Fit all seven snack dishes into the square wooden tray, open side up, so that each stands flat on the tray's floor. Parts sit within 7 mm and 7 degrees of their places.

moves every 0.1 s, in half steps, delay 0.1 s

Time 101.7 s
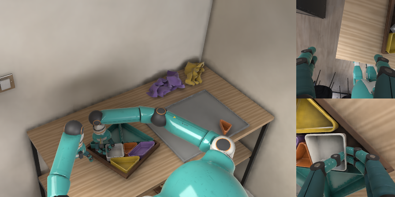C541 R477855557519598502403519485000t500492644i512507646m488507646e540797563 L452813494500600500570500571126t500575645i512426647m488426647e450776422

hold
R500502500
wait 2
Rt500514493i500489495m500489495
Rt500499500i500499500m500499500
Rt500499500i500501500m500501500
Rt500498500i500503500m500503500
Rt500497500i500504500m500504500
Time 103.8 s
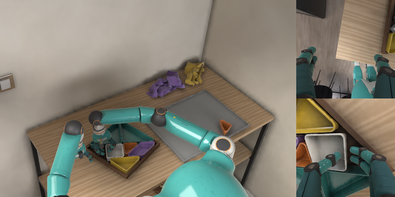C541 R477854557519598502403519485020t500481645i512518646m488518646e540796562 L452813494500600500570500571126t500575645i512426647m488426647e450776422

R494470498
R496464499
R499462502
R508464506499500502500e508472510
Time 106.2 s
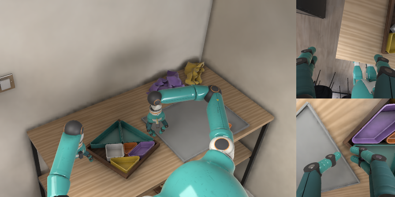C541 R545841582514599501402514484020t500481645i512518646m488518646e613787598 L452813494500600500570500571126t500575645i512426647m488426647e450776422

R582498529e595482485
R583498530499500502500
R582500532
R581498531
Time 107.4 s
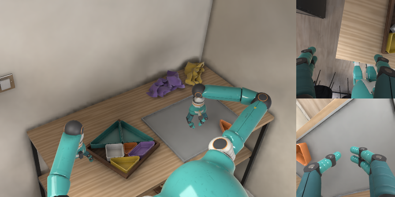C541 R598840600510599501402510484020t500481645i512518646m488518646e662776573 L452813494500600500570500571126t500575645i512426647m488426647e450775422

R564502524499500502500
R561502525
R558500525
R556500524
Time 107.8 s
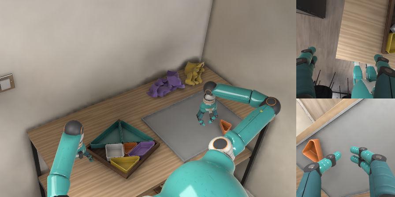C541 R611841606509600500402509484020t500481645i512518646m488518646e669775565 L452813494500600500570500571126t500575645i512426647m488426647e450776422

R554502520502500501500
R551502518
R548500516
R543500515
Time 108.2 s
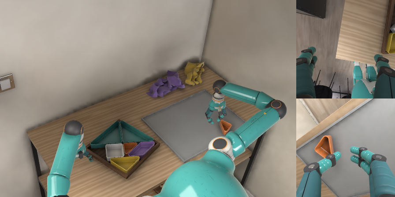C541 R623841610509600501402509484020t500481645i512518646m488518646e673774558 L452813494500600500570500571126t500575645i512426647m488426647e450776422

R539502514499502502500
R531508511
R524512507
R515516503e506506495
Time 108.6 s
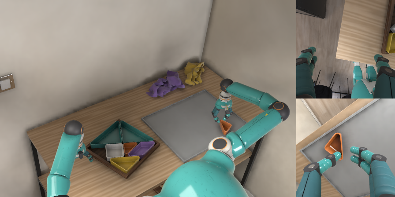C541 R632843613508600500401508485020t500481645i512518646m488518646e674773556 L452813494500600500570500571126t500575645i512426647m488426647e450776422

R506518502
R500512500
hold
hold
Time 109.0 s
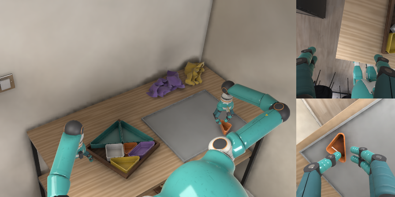C541 R632845613508600500401508485020t500481645i512518646m488518646e674774556 L452813494500600500570500571126t500575645i512426647m488426647e450776422

hold
R502504501502500501500
R502510501
R504516501
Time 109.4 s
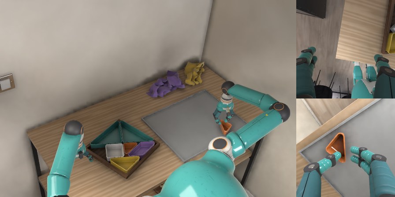C541 R633846613507600501401508485020t500481645i512518646m488518646e674774555 L452813494500600500570500571126t500575645i512426647m488426647e450776422

R504520501500498500500
R503522499
R503524499
R503524502
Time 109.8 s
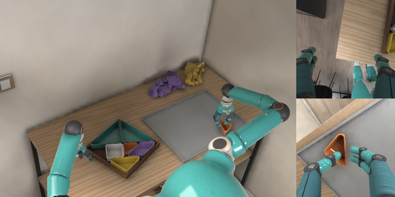C541 R633851613507600501402508484020t500481645i512518646m488518646e674774556 L452813494500600500570500571126t500575645i512426647m488426647e450776422

R503522502
R502516501
R503510499
R501506498
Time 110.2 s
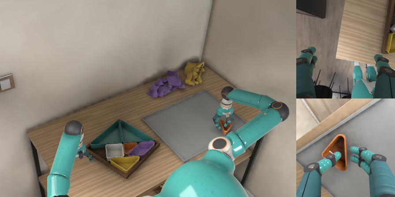C541 R634855613507600501402508484020t500481645i512518646m488518646e674774557 L452813494500600500570500571126t500575645i512426647m488426647e450776422

hold
R500500500
hold
Rt500503500i500496500m500497500
Rm500496500
Rt500504500i500496500
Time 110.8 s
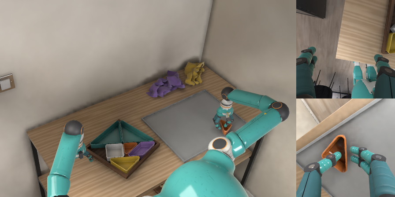C541 R634855613507600501402508484015t500483645i512515646m488516646e674774557 L452813494500600500570500571126t500575645i512426647m488426647e450776422

Rt500504500i500495500m500496500
Rm500496500
Rt500504500i500495500m500496500
Rt500504500i500495500m500496500
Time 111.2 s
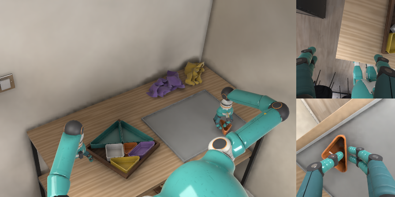C541 R634855613507600501402508484007t500487645i512511646m488512646e674774557 L452813494500600500570500571126t500575645i512426647m488426647e450776422

Ri500495500m500496500
Rt500504500i500495500m500496500
Rt500504501i500500499m500496501
Rt500499500i500501499m500495500
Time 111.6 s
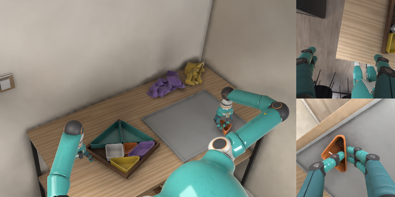C541 R634855613507600501401508484001t500490646i512508647m488508647e674774557 L452813494500600500570500571126t500575645i512426647m488426647e450776422

Rt500509495i500491496m500493496
Rt500519488i500482492m500485491
Rt500528483i500477489m500480488
Rt500526484
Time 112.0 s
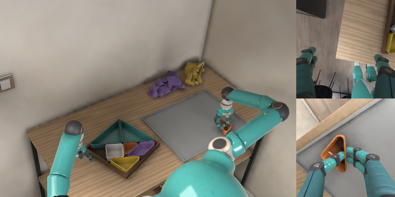C541 R634855613507600501401508484000t500491644i512506646m488506646e674774557 L452813494500600500570500571126t500575645i512426647m488426647e450776422

hold
hold
R500490500
R498480499
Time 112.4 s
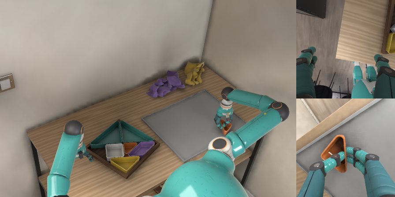C541 R634853613507600501402508484000t500492644i512506646m488506646e674774557 L452813494500600500570500571126t500575645i512426647m488426647e450776422

R500474500
R500468500
R499464502
R497460501e505504496
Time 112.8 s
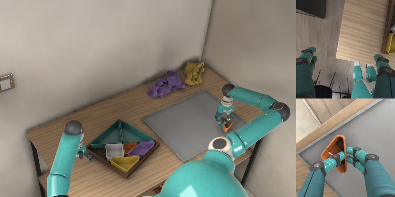C541 R634846613507600501402508484000t500492644i512506646m488506646e674773555 L452813494500600500570500571126t500575645i512426647m488426647e450776422

R488460497500498500500
R478462493500494500500
R464474485500494500500
R452486482500494500500
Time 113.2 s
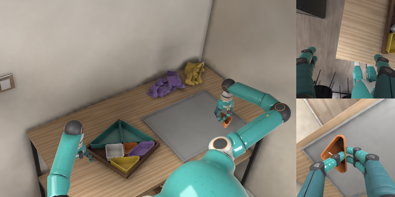C541 R629840612507600502402507481000t500492644i512506646m488506646e675773555 L452813494500600500570500571126t500575645i512426647m488426647e450775422

R446494480498492499500
R443498481500492500500
R439500480500492500500
R434498479500492500500
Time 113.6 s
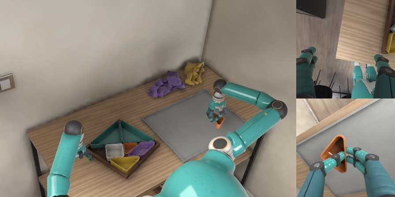C541 R616839607507600502403508476000t500492644i512506646m488506646e671774561 L452813494500600500570500571126t500575645i512426647m488426647e450775422

R430498479500492500500
R430498479500492500500
R429500476499492502500
R427500472497490501500
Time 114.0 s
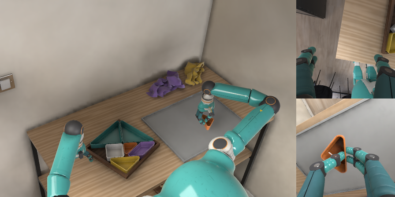C541 R601839602507600503405508470000t500492644i512506646m488506646e665775570 L452813494500600500570500571126t500575645i512426647m488426647e450775422

R424500470498490499500
R422500469500490500500
R421500470500490500500
R419500474500490500500
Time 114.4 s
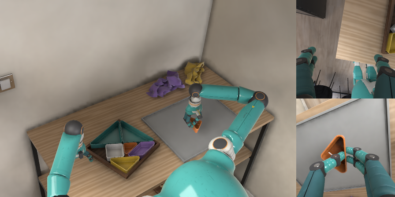C541 R581839595508600503408508461000t500492644i512506646m488506646e653779582 L452813494500600500570500571126t500575645i512426647m488426647e450775422

R417500472499490502500
R417502470499490502500e422514544
R415502469500490500500
R415500469502490501500
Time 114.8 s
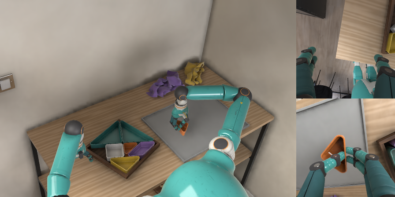C541 R565839589507600503411508455000t500492644i512506646m488506646e635783592 L452813494500600500570500571126t500575645i512426647m488426647e450775422

R417500470500490500500
R417498472500490500500
R416498474500490500500
R417498472500490500500e406502506
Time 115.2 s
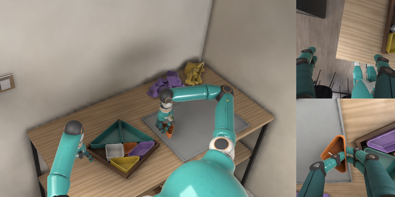C541 R544839582508600503415508448000t500492644i512506646m488506646e614786598 L452813494500600500570500571126t500575645i512426647m488426647e450775422

R417498470499488502500i500478488m500481490
R418498468501488503500
R419498469502490501500
R418500471500490500500
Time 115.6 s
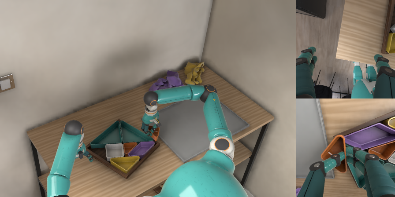C541 R528838576507600504419508442000t500492644i512506646m488506646e595787597 L452813494500600500570500571126t500575645i512426647m488426647e450776423

R420500472500490500500
R422500473500490500500
R425500475502490501500
R426502476502490501500e429498469
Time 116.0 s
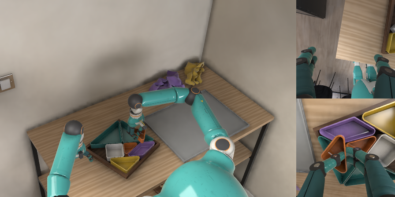C541 R510839570507600505424509436000t500492644i512506646m488506646e576788592 L452813494500600500570500571126t500575645i512426647m488426647e450776423

R428500475499490502500e432496465
R428500475499490502500e434498462
R430502474502490501500
R432498475502490501500
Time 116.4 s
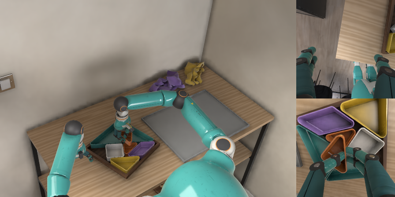C541 R494839565507600505429508430000t500492644i512506646m488506646e561788583 L452813494500600500570500571126t500575645i512426647m488426647e450775422

R438502477500492500500
R440502478500492500500
R443502478502492501500
R447500478501492503500
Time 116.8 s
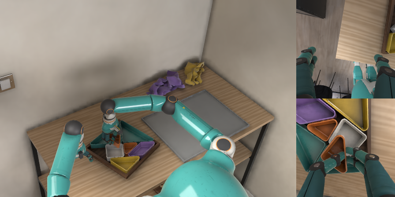C541 R481839560507600505434509425000t500492644i512506646m488506646e549789573 L452813494500600500570500571126t500575645i512426647m488426647e450775422

R450500481501492503500
R451498483502492501500
R457498485500494500500
R464502485500494500500
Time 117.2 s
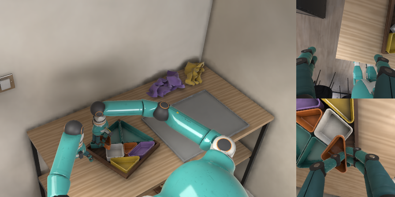C541 R469839556507600505438508422000t500492644i512506646m488506646e540789561 L452813494500600500570500571126t500575645i512426647m488426647e450775422

R472508488502494501500
R478514493502494501500
R488520497
R494520498
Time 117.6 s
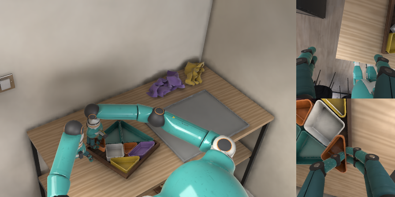C541 R465842554506600506441509419000t500492644i512506646m488506646e536791554 L452813494500600500570500571126t500575645i512426647m488426647e450775422

R499512502
hold
hold
hold
R500500500
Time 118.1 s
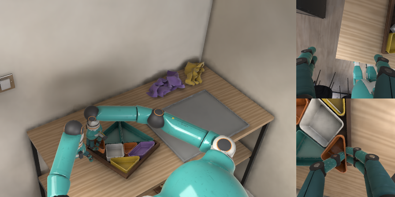C541 R465844554506600506441509420000t500492644i512506646m488506646e536792555 L452813494500600500570500571126t500575645i512426647m488426647e450775422

R501504498497502501500
R501506498496504499500
R502508501496504499500
R502510501496502499500
R502512501
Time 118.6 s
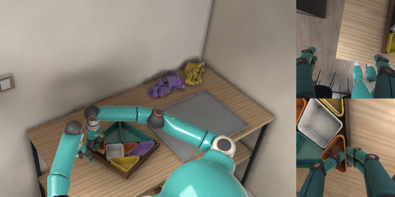C541 R465846554506600503439506421000t500492644i512506646m488506646e536793555 L452813494500600500570500571126t500575645i512426647m488426647e450775422

R500512500
R500510500
R500510500
R502510501
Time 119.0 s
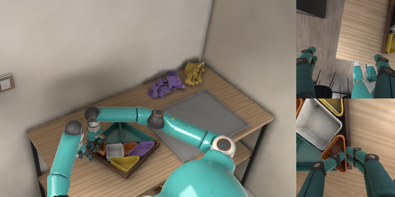C541 R465848554506600502439506421000t500492644i512506646m488506646e536795556 L452813494500600500570500571126t500575645i512426647m488426647e450775422

R503512499
R500512500
R500510500
R500510500
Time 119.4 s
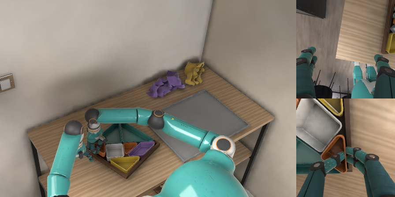C541 R466851554506600502439506421000t500492644i512506646m488506646e537796556 L452813494500600500570500571126t500575645i512426647m488426647e450775422

R500510500
R500510500
R500508500t500525485i500477487m500482490
R500506500e500496500
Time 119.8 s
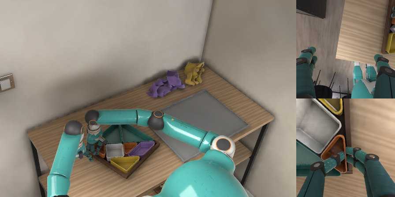C541 R466853554506600503439506421000t500492644i512506646m488506646e537797557 L452813494500600500570500571126t500575645i512426647m488426647e450775422

R500506500
R500502500
R501502498
hold
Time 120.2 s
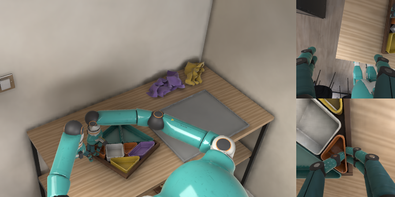C541 R466854554506600503439506421000t500492644i512506646m488506646e537797557 L452813494500600500570500571126t500575645i512426647m488426647e450775422

R500502500
R500502500
R500502500
hold
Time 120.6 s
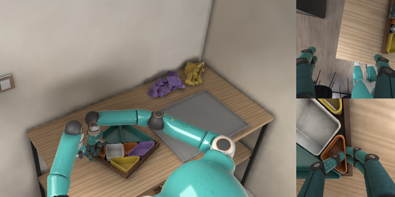C541 R466854554506600503439506421000t500491645i512506646m488507646e537797557 L452813494500600500570500571126t500575645i512426647m488426647e450775422

hold
R500502500t500513494i500488494m500491496
Rt500501500i500499500m500499500
Rt500498500i500501500m500501500
Rt500497500i500503500m500503500
Rt500497499i500503499m500504499
Rt500494500i500508500m500507500
hold
